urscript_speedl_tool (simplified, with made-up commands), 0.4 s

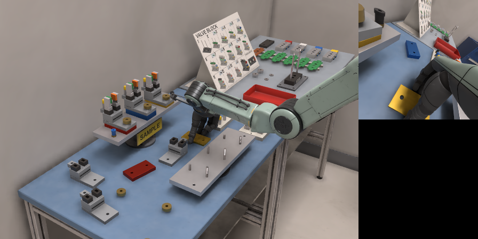R 87 891 1454, -12 99 5, 55 2 83, 57, tips 18 -20 144, 27 55 143, 6 56 141, -12 37 94. Base. Camera 1763, 0 50 87, 100 0 0

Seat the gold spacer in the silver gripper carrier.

speedl(in_tool([-0.002, -0.001, 0.000, 0.00, 0.00, 0.00]), a=5)
rq_move(179)
set_thumb([0.006, 0.052, 0.014])
set_index([-0.002, -0.020, -0.014])
set_middle([-0.001, 0.000, -0.006])
set_ring([0.000, 0.000, 0.000])
set_base([0.000, 0.000, 0.000])
